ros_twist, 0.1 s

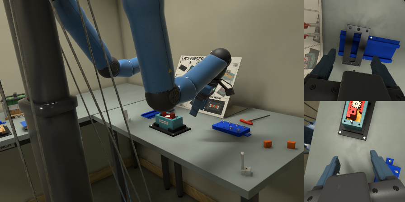R 408 -130 910, -10 43 -90, 97 23 0, 70. L 578 209 871, 0 0 -100, -98 18 0, 81. Base. Camera -410 -699 1238, 68 68 -27, 68 -72 -10

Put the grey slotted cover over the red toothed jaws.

right_twist: {linear: {x: 0.000, y: 0.000, z: 0.000}, angular: {x: 0.00, y: 0.00, z: 0.00}}
right_gripper: {position: 0.070}
left_twist: {linear: {x: -0.002, y: 0.000, z: -0.063}, angular: {x: 0.01, y: -0.07, z: 0.00}}
left_gripper: {position: 0.070}
cmd_vel: {linear: {x: 0.000, y: 0.000}, angular: {z: 0.00}}
